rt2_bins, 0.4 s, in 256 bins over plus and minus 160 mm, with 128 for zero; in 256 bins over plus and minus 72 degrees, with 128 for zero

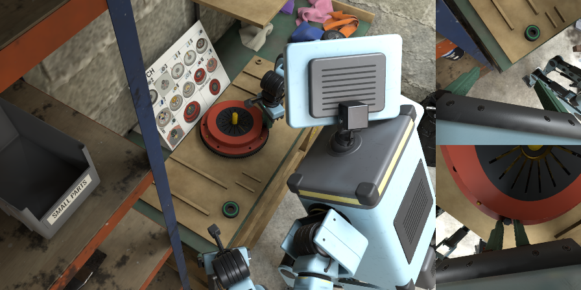R 433 -142 71, 0 0 -100, 87 -49 0, 21. L 289 398 154, 33 -35 -88, -72 -70 0, 110. Base. Camera 89 724 1237, 31 -48 -82, -84 -55 0

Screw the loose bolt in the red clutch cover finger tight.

0 128 128 128 128 128 128 249 128 128 128 128 128 128 0 128 128 128
